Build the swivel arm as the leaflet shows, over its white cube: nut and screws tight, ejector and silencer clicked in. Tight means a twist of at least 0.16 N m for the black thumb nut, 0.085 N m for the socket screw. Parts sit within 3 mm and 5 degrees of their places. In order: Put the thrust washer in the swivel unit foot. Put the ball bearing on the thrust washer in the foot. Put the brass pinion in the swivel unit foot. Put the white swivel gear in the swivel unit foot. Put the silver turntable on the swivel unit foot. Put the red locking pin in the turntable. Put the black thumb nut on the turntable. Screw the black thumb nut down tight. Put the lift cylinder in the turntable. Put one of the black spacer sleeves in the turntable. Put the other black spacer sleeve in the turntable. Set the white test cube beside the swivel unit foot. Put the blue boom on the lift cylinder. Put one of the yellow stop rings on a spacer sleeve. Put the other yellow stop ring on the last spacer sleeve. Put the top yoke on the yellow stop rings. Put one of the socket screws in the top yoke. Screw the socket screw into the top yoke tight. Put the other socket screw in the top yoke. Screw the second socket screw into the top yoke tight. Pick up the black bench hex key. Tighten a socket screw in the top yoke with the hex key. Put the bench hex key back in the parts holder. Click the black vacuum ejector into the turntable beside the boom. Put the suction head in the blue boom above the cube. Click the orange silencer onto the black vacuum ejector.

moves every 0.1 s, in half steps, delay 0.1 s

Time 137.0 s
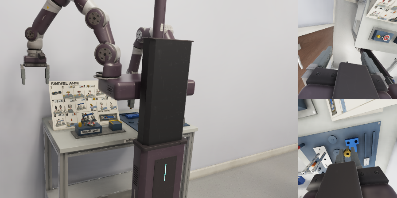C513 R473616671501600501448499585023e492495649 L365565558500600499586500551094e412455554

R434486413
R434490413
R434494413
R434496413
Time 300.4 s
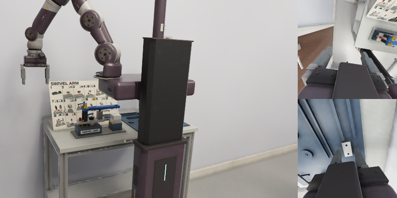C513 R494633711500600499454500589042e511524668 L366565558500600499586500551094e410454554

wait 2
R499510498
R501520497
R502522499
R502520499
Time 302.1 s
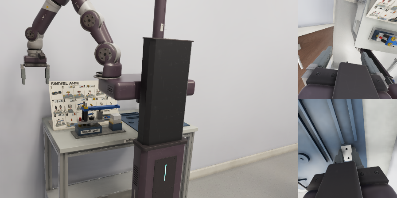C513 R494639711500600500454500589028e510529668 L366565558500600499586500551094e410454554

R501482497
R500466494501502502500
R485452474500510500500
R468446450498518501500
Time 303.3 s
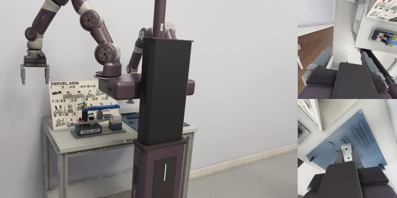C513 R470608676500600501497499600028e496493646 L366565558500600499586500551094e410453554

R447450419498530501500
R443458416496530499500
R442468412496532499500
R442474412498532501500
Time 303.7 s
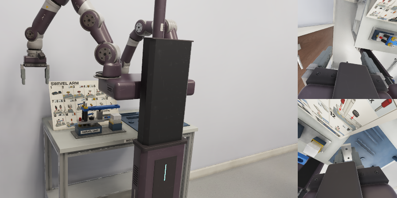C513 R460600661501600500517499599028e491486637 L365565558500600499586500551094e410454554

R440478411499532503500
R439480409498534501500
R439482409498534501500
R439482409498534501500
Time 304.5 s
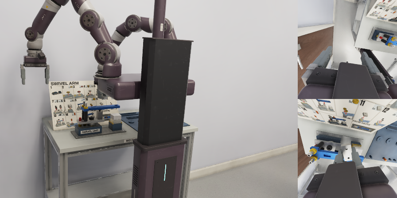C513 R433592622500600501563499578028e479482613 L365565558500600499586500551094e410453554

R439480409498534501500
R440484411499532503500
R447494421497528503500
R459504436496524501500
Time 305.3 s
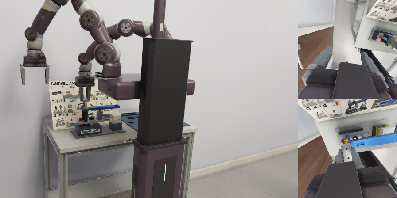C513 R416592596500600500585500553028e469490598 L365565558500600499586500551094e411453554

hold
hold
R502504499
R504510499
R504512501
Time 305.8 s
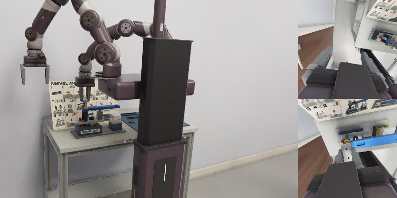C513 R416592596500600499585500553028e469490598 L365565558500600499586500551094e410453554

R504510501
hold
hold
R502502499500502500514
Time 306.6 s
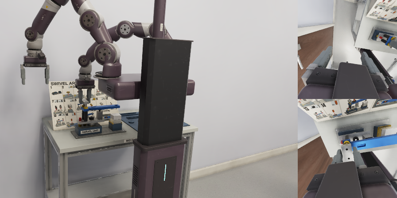C513 R415594596500600499585500553036e468492598 L365565558500600499586500551094e410453554

R504480499
R510466503500496500500
R537470515500486500500
R569480527502474499485
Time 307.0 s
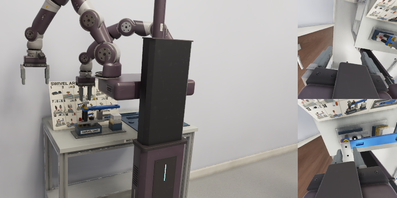C513 R417590596500600499584501555036e470489598 L365565558500600499586500551094e410453554

R589494537502466499500
R599508540500464500500
R604518542500464500500
R601520541501464497500
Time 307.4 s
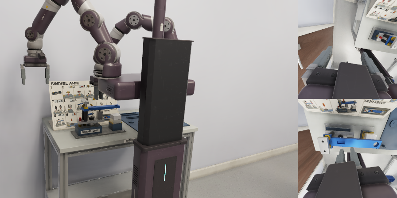C513 R436590605499600500568501574021e479479602 L366565558500600499586500551094e410453554

R599522542501462497500e542490524 Le500500500
R599524542501462497500
R601524541501464497500
R601526541500464500500
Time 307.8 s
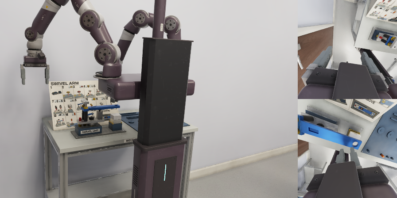C513 R457595614500600500544500590021e488476607 L365565558500600499586500551094e410454554

R599530542500464500500
R597532543501466497500
R597536541501466497500
R597538541502464499500e535526541 Le499500498
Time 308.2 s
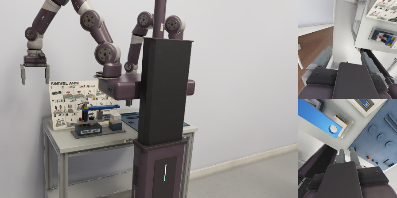C513 R480603625500600499516501599021e496478618 L366565558500600499586500551094e410454554

R597538541502464499500e550532535 Le499500498
R597538541502466499500e554534539 Le499500498
R597538541502466499500
R597538541500464500500
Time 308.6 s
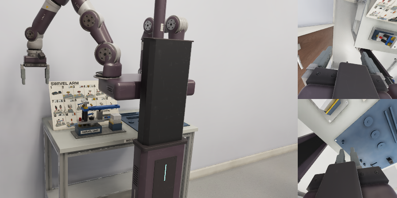C513 R501612634500600500490500599021e506485630 L366565558500600499586500551094e410454554

R593536542500464500500
R593534544502466499500
R578528536503472497500
R560522528503478497500
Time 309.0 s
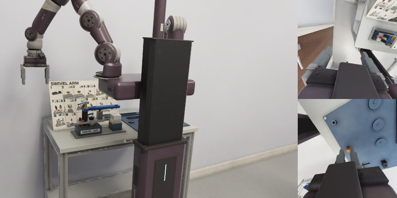C513 R519620642499600499466501594021e522493637 L366565558500600499586500551094e410454554

R553520526503480497500
R553524526503482497500
R556532527503480497500e544532529
R550536523503482497500e536534536
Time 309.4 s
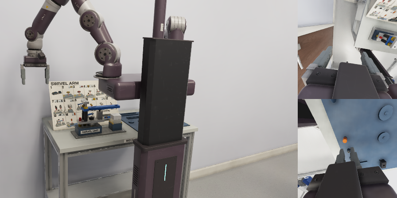C513 R530626647498600499453500588021e532499642 L366565558500600499586500551094e410454554

R538530517e526530525 Le503502501
R513514508e508514504
R500502500502500499500
hold
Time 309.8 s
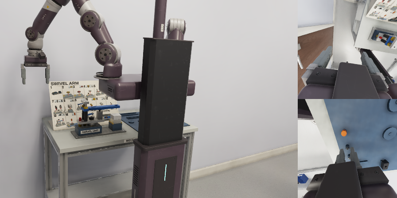C513 R534630649500600500448500586021e535503646 L366564558500600499586500551094e411454554

hold
hold
hold
hold
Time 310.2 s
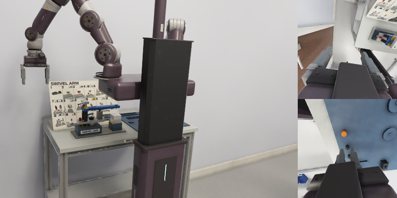C513 R534630649500600500448500586021e535503645 L366565558500600499586500551094e411454554

R503500501
hold
hold
R500510500
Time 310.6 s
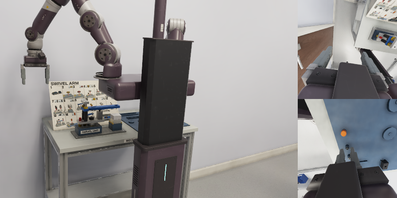C513 R534630649500600500448500586021e535503646 L366565558500600499586500551094e411454554

R499520498
R501524497e500524519
R502522499
R502512499
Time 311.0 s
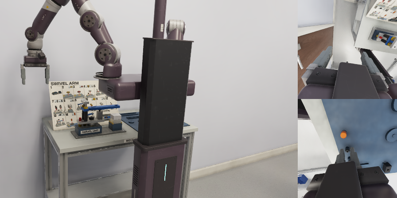C513 R534634649500600500448500586021e535507648 L366565558500600499586500551094e411454554

hold
hold
R502500499500500500480
hold
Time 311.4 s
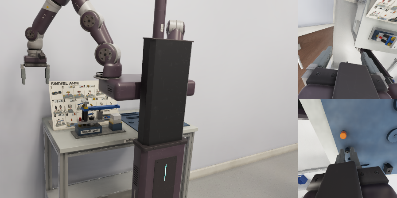C513 R534635649500600500448500586021e535508649 L366565558500600499586500551094e411454554

Re499500511
hold
hold
hold
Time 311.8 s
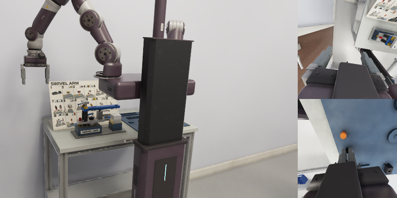C513 R534635649500600500448500586009e535508650 L366565558500600499586500551094e410453554

hold
R500466500
R495434498500498500500
R467432484500488500500
R435444472498478501500
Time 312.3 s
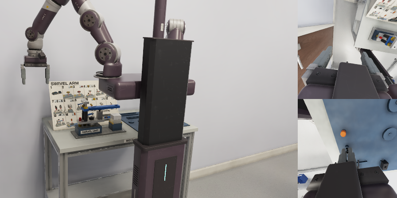C513 R534628649500600501448500585009e534501648 L366564558500600499586501551094e410453554

R415454464498472501500
R408458462499468503500
R408458462499468503500
R410458461497468503500e422460459 Le502500499
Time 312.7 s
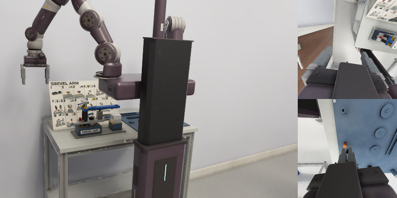C513 R514616641501600501430500572009e513488637 L365565558500600499586500551094e410453554

R410460461497468503500e421460466 Le502500499
R409458464499468503500e421460466 Le500502500
R411460463498468501500e423462467 Le501500502
R409460464498468501500e435464459 Le501500502
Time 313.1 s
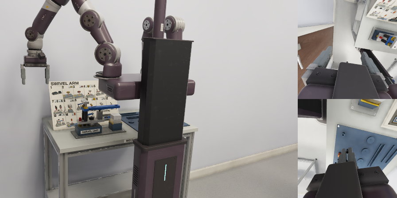C513 R494607632500600501415500553009e496479628 L366565558500600499586500551094e410454554

R409458464498468501500e444464456 Le501500502
R411458463500468500500e439464460 Le500502500
R408462462500468500500e445468458 Le502500499
R405464459500468500500e465478453
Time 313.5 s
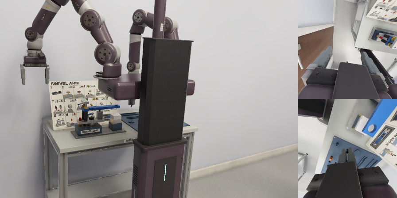C513 R474598624501600500405501532009e484471619 L365565558500600499586501551094e411454554

R405468459498468501500e477490453
R403470459498466501500e479496458
R403472459498466501500e477504464
R403474457499466503500e476508468
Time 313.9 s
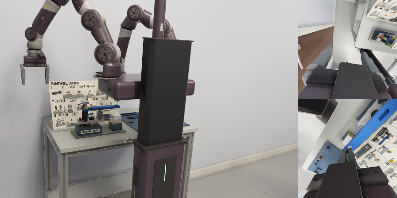C513 R455592617501600500401501511009e480470611 L365565558500600499586500551094e411454554

R401474458499466503500e472514469
R401474460498466501500e469520473
R404476461498468501500e468526475
R403478459499468503500e466532476
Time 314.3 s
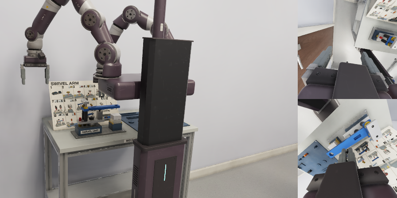C513 R431586607501600500402501483009e472475603 L365565558500600499586500551094e411454554

R415488464499470503500e466538480
R433498470499476503500e467540484
R460508482499486503500
R489514493
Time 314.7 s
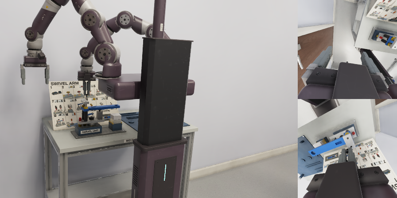C513 R414584600501600500407501464009e466482600 L365565558500600499586500551094e411453554

R502510499
hold
hold
hold
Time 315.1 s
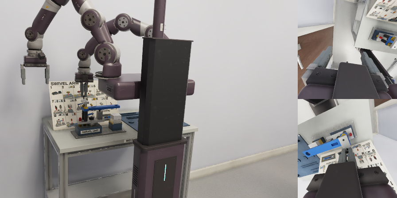C513 R413586599500600499407500463009e466483600 L366565558500600499586500551094e411454554

hold
hold
R504498499
R504496499
hold
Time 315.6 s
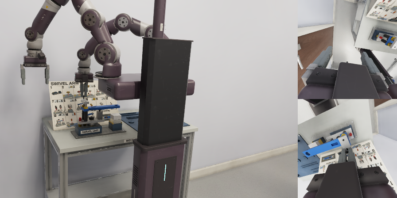C513 R413586599500600499407500463009e466483600 L365565558500600499586500551094e411454554

R504498499
hold
hold
R504502501
R504508501
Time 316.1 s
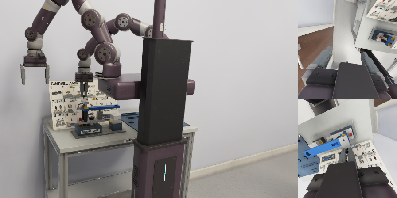C513 R414587599500600499407500463009e466483600 L365565558500600499586500551094e411454554

R504510499
R502510499
hold
hold
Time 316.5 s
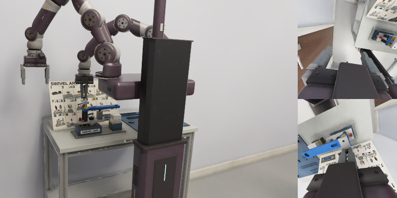C513 R414589599500600499407500463009e465484600 L365565558500600499586500551094e411454554

hold
R504504499
R504510499
R504508499
R504502499500504500500
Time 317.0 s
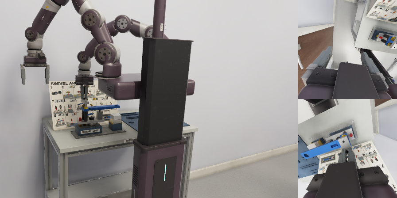C513 R414590599500600500407500463009e465485600 L366565558500600499586500551094e411454554

R504502499500524500500
R504502499500548500500
R504502499500580500500
R504502499500606500500
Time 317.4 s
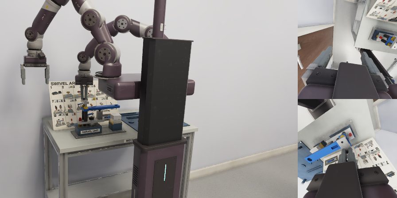C513 R414590599500600500401500488009e465485600 L366565558500600499586500551094e411454554

R504502499499616498500
R504502499499618498500
R504502499502620499500
R504502499502620499500
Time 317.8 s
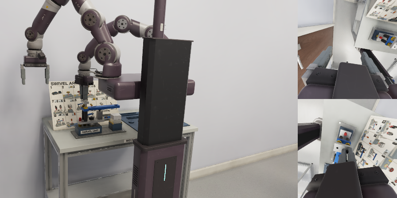C513 R414590599500600500427500568009e465485600 L366565558500600499586500551094e411454554

R504502499500618500500
R504502499500620500500
R504502501500620500500
R504502499500618500500
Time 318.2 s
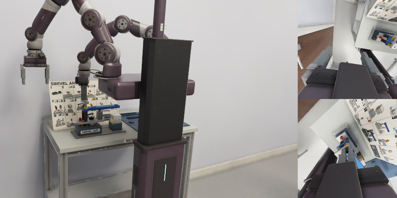C513 R414590599500600500508500600009e465485600 L366565558500600499586500551094e411454554

R504502499500620500500
R504502499500620500500
R504502501500620500500
R504502501500620500500
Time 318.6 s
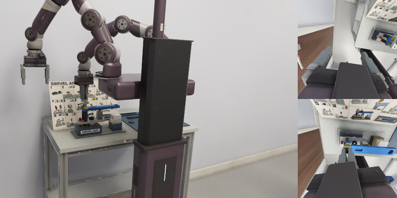C513 R414590599500600500583499556009e465485600 L366565558500600499586500551094e411454554

R504502499500618500500
R504502499500618500500
R504502499500618500500
R504502501500620500500
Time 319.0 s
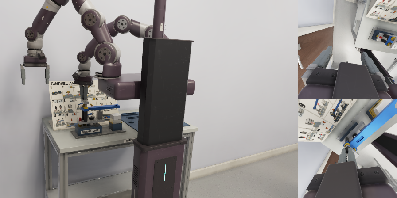C513 R413590599501600500596499471009e465486600 L366565558500600499586500551094e411454554

R504502501500620500500
R504502499500616500500
R504502499500594500500
R504500499500568500500
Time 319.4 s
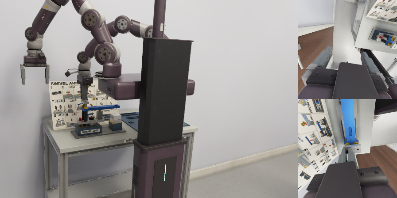C513 R413590599500600500548500412009e465486600 L366565558500600499586500551094e411454554

R504500499500538500500
hold
hold
R504502499500478500514
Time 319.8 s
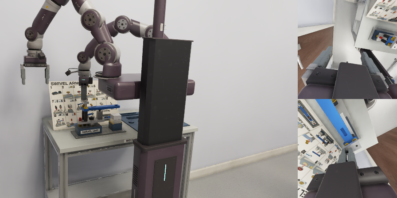C513 R414590599500600500517500402009e465486600 L365565558500600499586500551094e411454554

R504502501500450500506
R503500501500422500500
R502498499498402501500
R504498499498392501500
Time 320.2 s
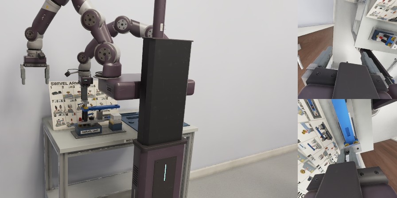C513 R414591599501600500558500419015e465486600 L365565558500600499586500551094e411454554

R502498499500390500500
R502498499500392500500
R502498499500390500500
R504498501500392500500
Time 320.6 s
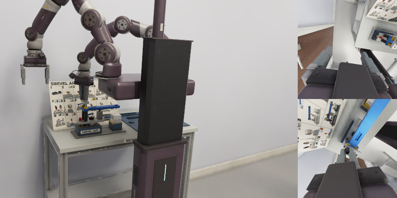C513 R414591599501600500599499488015e465486600 L365565558500600499586500551094e411454554

R504498499498390501500
R504498499498390501500
R503498501500390500500
R503498501500392500500
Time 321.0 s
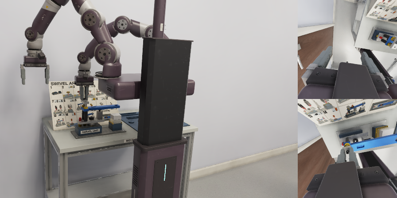C513 R414591599500600499575500566015e465486600 L366565558500600499586500551094e411454554

R502498499500392500500
R504498499500390500500
R504498499500390500500
R504498499500390500500
